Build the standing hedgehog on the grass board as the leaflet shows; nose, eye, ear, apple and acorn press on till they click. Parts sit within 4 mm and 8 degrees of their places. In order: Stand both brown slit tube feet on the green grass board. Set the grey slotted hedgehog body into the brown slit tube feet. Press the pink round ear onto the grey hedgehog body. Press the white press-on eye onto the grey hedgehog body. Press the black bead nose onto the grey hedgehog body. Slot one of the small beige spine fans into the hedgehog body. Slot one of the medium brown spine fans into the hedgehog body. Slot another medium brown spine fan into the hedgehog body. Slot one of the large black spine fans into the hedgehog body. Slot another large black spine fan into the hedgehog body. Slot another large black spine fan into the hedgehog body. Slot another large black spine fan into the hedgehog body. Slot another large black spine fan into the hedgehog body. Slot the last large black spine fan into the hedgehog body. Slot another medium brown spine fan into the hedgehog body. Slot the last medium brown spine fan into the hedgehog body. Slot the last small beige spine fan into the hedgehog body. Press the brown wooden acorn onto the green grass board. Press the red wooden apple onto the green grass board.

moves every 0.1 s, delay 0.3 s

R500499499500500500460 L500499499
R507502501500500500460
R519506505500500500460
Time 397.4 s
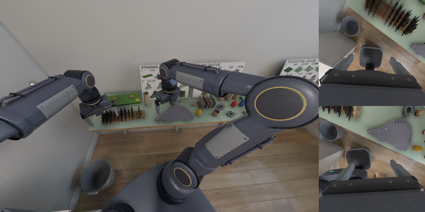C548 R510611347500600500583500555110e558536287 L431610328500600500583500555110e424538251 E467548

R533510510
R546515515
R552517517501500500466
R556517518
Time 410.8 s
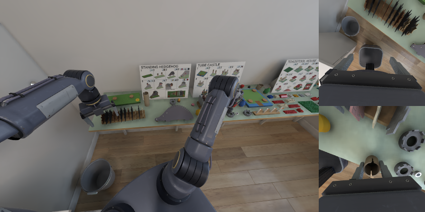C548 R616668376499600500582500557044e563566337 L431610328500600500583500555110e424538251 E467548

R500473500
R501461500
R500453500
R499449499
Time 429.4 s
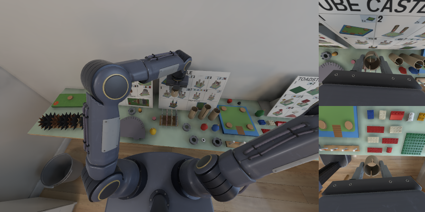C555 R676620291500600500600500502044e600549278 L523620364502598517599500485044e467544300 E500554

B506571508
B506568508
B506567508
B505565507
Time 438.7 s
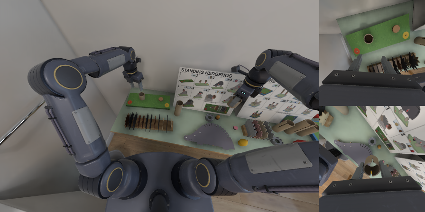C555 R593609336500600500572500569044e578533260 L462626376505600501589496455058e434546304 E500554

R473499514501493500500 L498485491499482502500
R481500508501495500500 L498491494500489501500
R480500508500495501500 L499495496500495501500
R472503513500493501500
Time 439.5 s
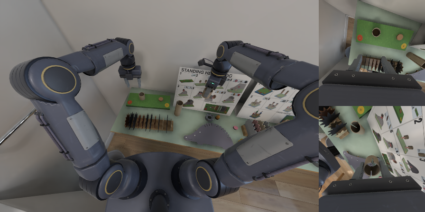C555 R563610352500600500552501586044e574534276 L460615370500600500600500500058e436540297 E500554

R452530527500486500500
R453531526501486500500
R454530523501486501500
R452531523501486501500
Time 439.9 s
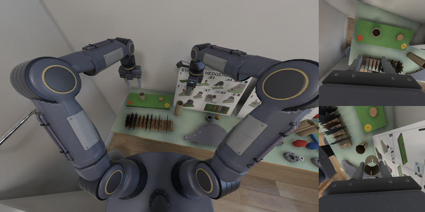C555 R541619363500600499533500594044e566539292 L461615370500600500600500500058e436540297 E500554

R453530524501486500500
R454531524501486500500
R462530521501489500500
R472528515500492501500
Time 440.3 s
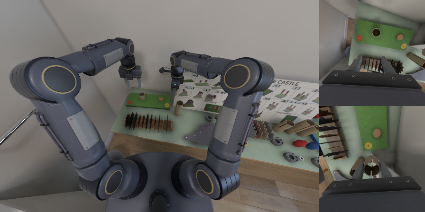C555 R520633374500600500512500599044e555548309 L461615370500600500600500500058e436540297 E500554

R485526508500495501500
R496519502
R501509499501500500500
R501502499
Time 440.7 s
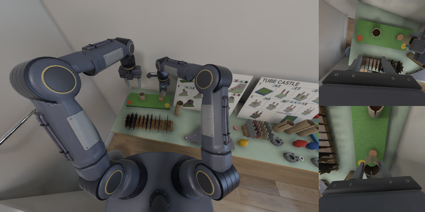C555 R503646383500600499495501600044e543561321 L461615370500600500600500500058e437540296 E500554

hold
hold
hold
hold
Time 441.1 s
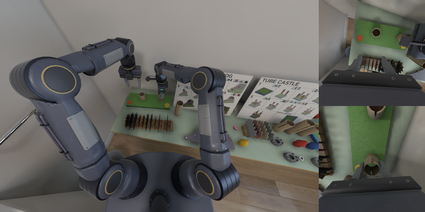C555 R502652384500600500494500600044e542564323 L461615370500600500600500500058e437540296 E500554

R502499499 L501499499
hold
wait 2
R500509498500499500500
R500517498500497500500
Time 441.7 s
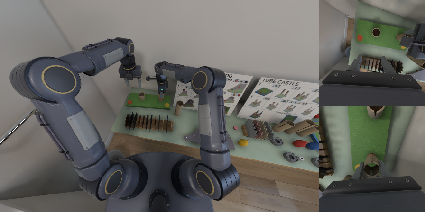C555 R502651384500600500494500600044e542563323 L461615370500600500600500500058e437540296 E500554

R500517499
R500512499
R500510498
R500508498
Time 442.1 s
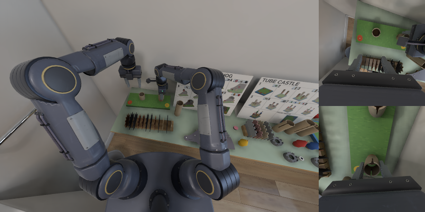C555 R502656384500600500491500600044e542565324 L461615370500600500600500500058e437540296 E500554

R500504499
R500501499
L501500499
hold
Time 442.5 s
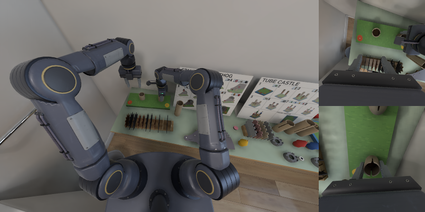C555 R502660384500600500491500600044e542567325 L461615370500600500600500500058e437540296 E500554

R500501499500500500514
L500499499
hold
hold
hold
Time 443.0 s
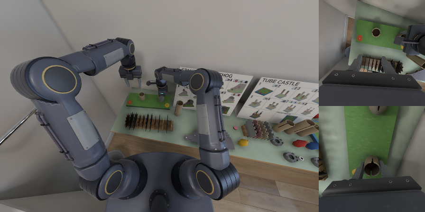C555 R502660384500600500491500600044e541567325 L461615370500600500600500500058e437540297 E500554

hold
R500496499
R501485498
R501473498
R500461498
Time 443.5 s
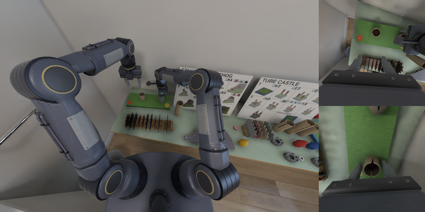C555 R502661384500600500491500600058e541567325 L461615370500600500600500500058e437540297 E500554

R499452499
R501447500
R501444501
R501455500
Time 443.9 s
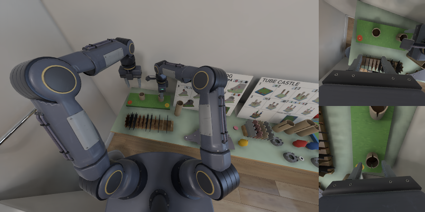C555 R502648383500600500491500600058e542562322 L461615370500600500600500500058e437540296 E500554

R501471499
R500486499
R500496499
hold
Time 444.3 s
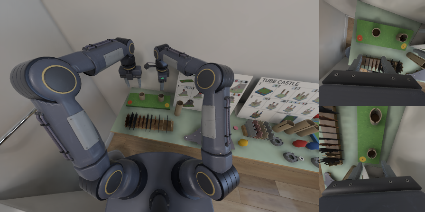C555 R502627384500600500491500600058e543557318 L461615370500600500600500500058e437540297 E500554

hold
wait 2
B498499499
B491497497
B480493493
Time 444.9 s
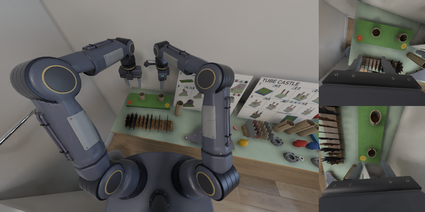C555 R502625384500600500491500600058e543556317 L461615370500600500600500500058e437540297 E500554

B470490489
L502498497500500500500 B462487486
B454485484
B447483481
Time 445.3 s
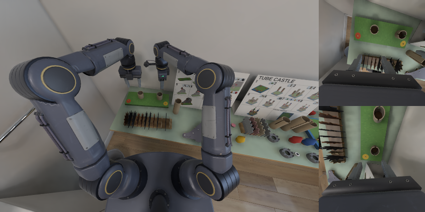C555 R502625383500600500491500600058e542556318 L461615369500600500600500500058e436540297 E500554

B441481479
R501498498 B438479478
L501499499 B436479477
B436479477
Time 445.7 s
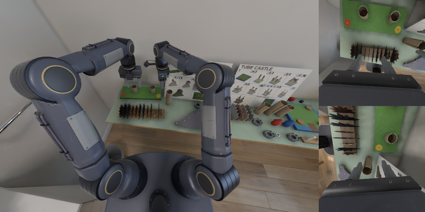C555 R502625384500600500491500600058e541556320 L461615369500600500600500500058e435540299 E500554

B439480478
B444482480
B449483481
B456485484
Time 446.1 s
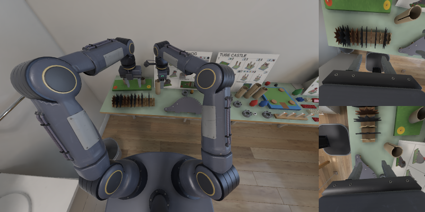C555 R502625384500600500491500600058e541556321 L461615370500600500600500500058e435540300 E500554

B463488487
B473491490
B483494494
hold
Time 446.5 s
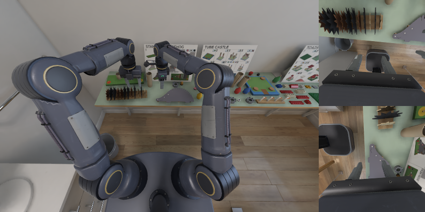C555 R502625384500600500491500600058e541556320 L461615370500600500600500500058e435541299 E500554

hold
hold
hold
hold
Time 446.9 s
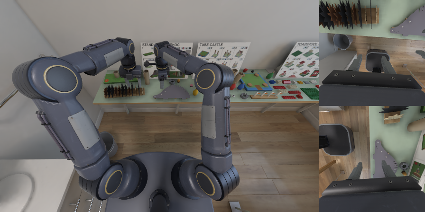C555 R502625384500600500491500600058e542557318 L461615370500600500600500500058e437541298 E500555

hold
hold
R500495499500506500500 L507504500503497495497
R500490499500514500500 L515508500506493490496
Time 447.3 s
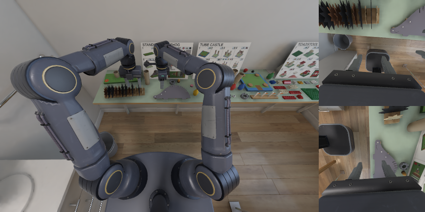C555 R502625384500600500491500600058e543556317 L461615370500600500600500500058e437540297 E500554

R500486499500521500500 L521513501509490485508
R501484499500525500500 L527515503511488480500
R500482499500527500500 L531517504512486478500
R500484499500526500500 L533517504512486478497
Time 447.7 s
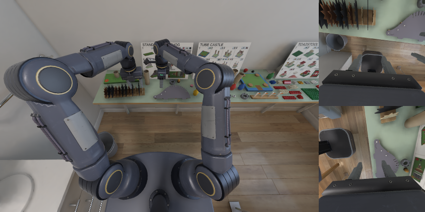C555 R502622384500600500505500600058e542556317 L465618370510599506599490506058e435540295 E500554

R500487499500520500500 L534518503512486478500
R501491498500513500500 L530516502511487480500
R501494499500510500500 L522512501509490484508
R500494499500509500500 L516509500506493489497
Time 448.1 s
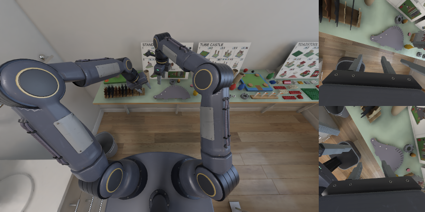C555 R502615384500600500543500590058e540554315 L479626373537589528588457521056e430539291 E500554

R500490499500514500500 L513507500504495492500
R501486498500519500500 L513506501504496493500
R501486498500521500500 L520511501506493490496
R500487499500520500500 L528517502508488487500
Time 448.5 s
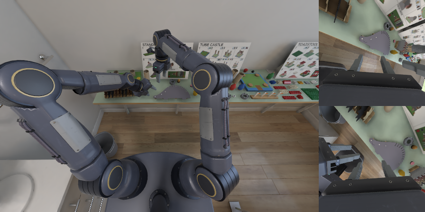C555 R502612384500600500557500582058e539554315 L488631373549576543573437527053e426541293 E500554

R501491499500514500500 L530518503509485488497
R501494499500509500500 L528516502509485490500
R501493499500510500500 L521512500507489492497
R501491499500513500500 L512507500504493495500
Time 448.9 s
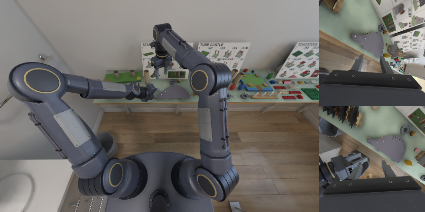C555 R502607384500600500579500561058e537553314 L497637375553563557558424529046e422547300 E500554

R500487498500519500500 L511506500504492496497
R500484498500525500500 L515509501505489495500
R500484499500526500500 L520514503508485493497
R500484499500525500500 L524517503510480491500
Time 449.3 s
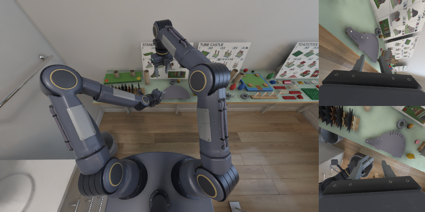C555 R502603384500600500589500546058e536553313 L505642376549552570545416530040e423557312 E500554

R501487499500520500500 L524517502512477490497
R501491499500513500500 L523516501513476490500
R500495499500507500500 L521515501512476489497
L519515501512477490500
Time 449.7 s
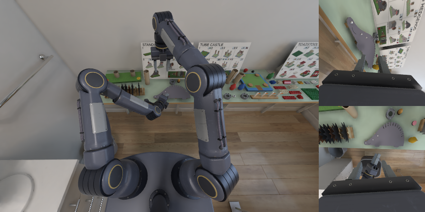C555 R502596384500600500600500509058e533554313 L514649377534537586527408529034e435569325 E500554

L513518504510483492497
L509521508507488495500
L504521511503494497497
L501518510501498499500
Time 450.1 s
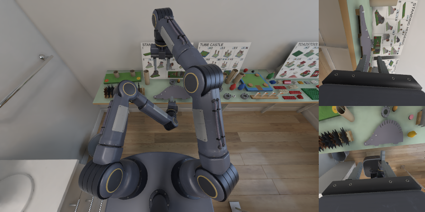C555 R502595384500600500600500500058e532555314 L522656378507518598505402518028e460591335 E500554

L499510506500500500497
hold
L500500500500500500497
hold
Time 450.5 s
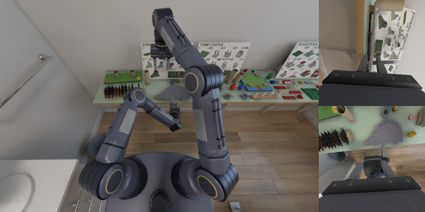C555 R502595384500600500600500500058e532555314 L524665383499514599500401514022e468603335 E500554

L500499499500500500497
hold
L500499499500500500497
R500500498
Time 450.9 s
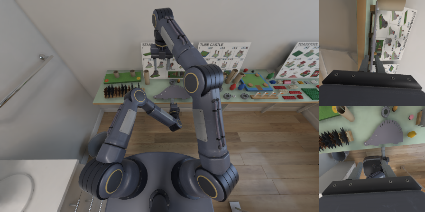C555 R502595384500600500600500500058e532555314 L524665383499514599500401514016e468603336 E500554

R499500498
hold
hold
hold
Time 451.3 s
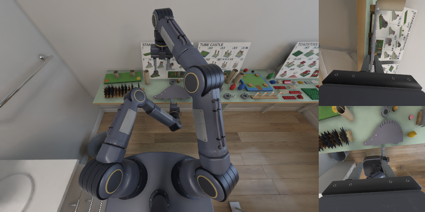C555 R502595384500600500600500500058e532555314 L524665383499514599500401514013e468603336 E500554

L499501507500501500503
L498502515
L498501516
L499500514
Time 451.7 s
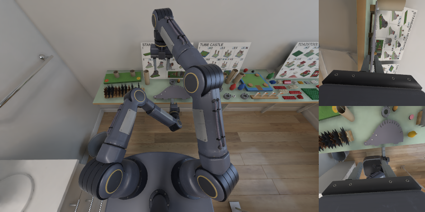C555 R502595384500600500600500500058e532555314 L524665383499514599500401514013e468603336 E500554

L500500514500500500503
L499500516501500500484
L499500517504500500500
L499499516508500500500
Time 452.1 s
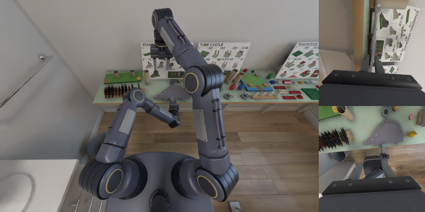C555 R502595384500600500600500500058e532555314 L524665389500514599500401514015e467604336 E500554

L499498516510501500500
L499496516511501500500
hold
hold
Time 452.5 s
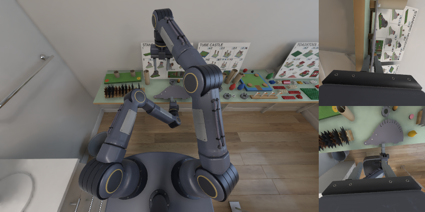C554 R502595385500600500600500500058e532555315 L524666390499510599500401510005e468605337 E500554

hold
hold
hold
L500499499
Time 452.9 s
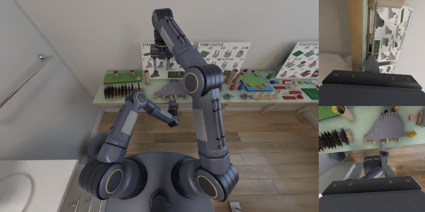C555 R502595384500600500600500500058e532555314 L523665393500502600500400502000e469607336 E500554

L500497498
L499486496
L499474493
L498469487498504503500
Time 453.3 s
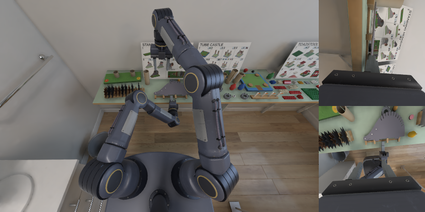C555 R502595384500600500600500500058e532555314 L523665393500502600500400502000e469607336 E500554

L498470484496509508500
L495477484493514513500
L493485485491518516500
L491491485491520517500
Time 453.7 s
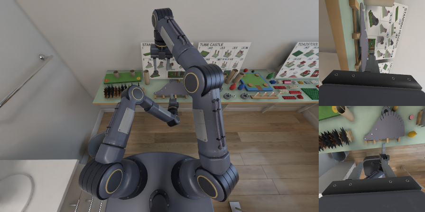C555 R502595384500600500600500500058e532555314 L523654389504504600504400504000e466599335 E500554

L491492484491521517500
L490491482491521518500
L489490481491521518500
L490490482492519516500
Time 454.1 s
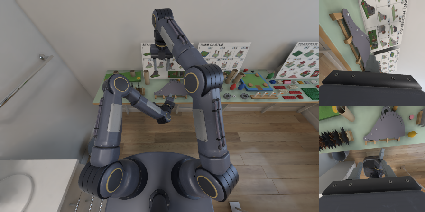C555 R502595384500600500600500500058e532555314 L520648383528521594530405512000e454579332 E500554

L491490483494517513500
L494492487496513510500
L495495492497508507500
L496496493498507505500
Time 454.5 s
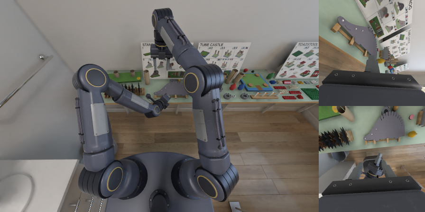C555 R502595384500600500600500500058e532555314 L515644375547541578556418509000e441561321 E500554

L494494491498508506500
L490491486496512511500
L488489481495517515500
L486488479495517517500
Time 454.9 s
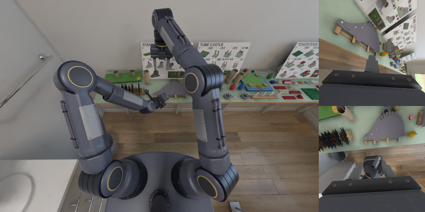C555 R502595384500600500600500500058e532555314 L513642371552549569566425504000e435554313 E500554

L486489481495515517500
L490491486496511513500
L493494491497507509500
L494496492497506507500
